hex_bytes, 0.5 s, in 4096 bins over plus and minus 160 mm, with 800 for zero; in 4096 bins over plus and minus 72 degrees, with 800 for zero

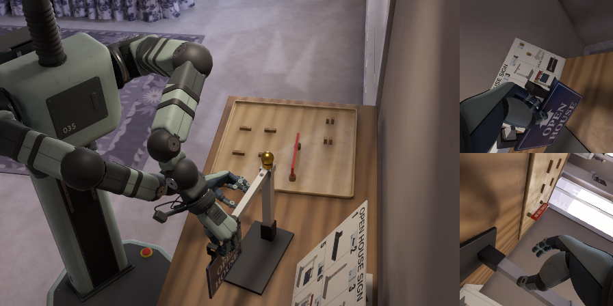R -24 1048 1047, 81 42 -41, 45 0 89, 51, tips 13 7 105, 20 71 105, 5 71 105, -9 34 55. L -66 953 792, 3 100 6, -79 -1 61, 1, tips 12 -30 104, 17 -45 105, 2 -43 105, -10 -43 101. Base. Camera 1918, -3 65 76, 100 5 0

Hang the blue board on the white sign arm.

8008008008008008005F580080080080080080080080080080080080071B8297FD8048147F2FFF800800800800800800800800800800800800800800800
